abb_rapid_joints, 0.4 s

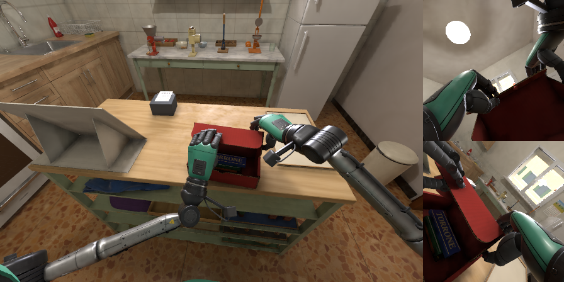R joints 28 41 -31 122 27 -54 17, 532 -101 977, 43 12 -89, 76 48 43, 50, tips 16 14 124, 21 79 126, 4 79 125, -13 80 122, -27 82 109. L joints 19 35 -59 112 -100 -56 116, 484 33 1008, 97 -21 -10, -10 1 -99, 0, tips 15 -41 124, 21 -54 125, 4 -55 126, -13 -55 123, -27 -56 109. Torso joints 281. Base. Head 6 39. Camera 122 10 1340, 72 8 -69, 11 -99 -1
T_ROB_R: MoveAbsJ [28.2,40.7,-31.3,121.7,27.0,-54.2,17.4], vmax, fine, tool0;
T_ROB_R: g_MoveTo 50.2;
T_ROB_R: Set_thumb [15.6,13.8,124.5];
T_ROB_R: Set_index [20.8,78.9,125.7];
T_ROB_R: Set_middle [3.7,79.1,125.3];
T_ROB_R: Set_ring [-12.6,80.0,121.6];
T_ROB_R: Set_little [-27.1,82.3,108.8];
T_ROB_L: MoveAbsJ [19.3,34.5,-59.1,111.9,-99.8,-56.2,116.5], vmax, fine, tool0;
T_ROB_L: g_MoveTo 0.0;
T_ROB_L: Set_thumb [14.7,-41.4,124.2];
T_ROB_L: Set_index [21.0,-54.1,125.1];
T_ROB_L: Set_middle [3.6,-55.2,125.8];
T_ROB_L: Set_ring [-13.0,-54.9,122.9];
T_ROB_L: Set_little [-27.4,-55.7,108.5];
Set_torso [280.6];
Set_base [0.0,0.0,0.0];
Set_head [6.1,38.6];

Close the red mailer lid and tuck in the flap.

T_ROB_R: MoveAbsJ [17.7,41.8,-29.4,125.0,15.0,-42.0,19.0], vmax, fine, tool0;
T_ROB_R: g_MoveTo 48.8;
T_ROB_R: Set_thumb [17.3,15.0,124.6];
T_ROB_R: Set_middle [3.7,78.4,125.6];
T_ROB_L: MoveAbsJ [16.9,35.2,-60.8,111.9,-101.9,-58.4,117.6], vmax, fine, tool0;
T_ROB_L: Set_thumb [18.9,-67.9,111.4];
T_ROB_L: Set_index [20.1,-43.1,121.1];
T_ROB_L: Set_middle [4.4,-46.7,122.1];
T_ROB_L: Set_ring [-11.9,-48.4,120.3];
T_ROB_L: Set_little [-27.5,-55.5,108.5];
Set_base [0.0,-0.1,0.0];
Set_head [6.0,38.6];
